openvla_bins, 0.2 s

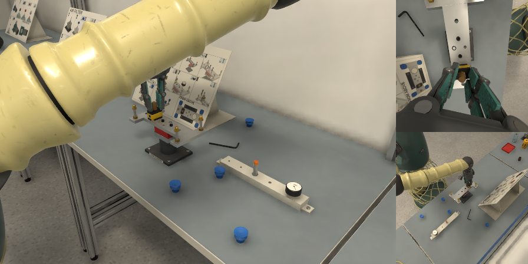R -135 -91 1028, 1 87 49, -93 18 -32, 24. Camera 576, -1 -87 -48

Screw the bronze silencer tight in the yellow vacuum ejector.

129 128 128 128 127 127 55
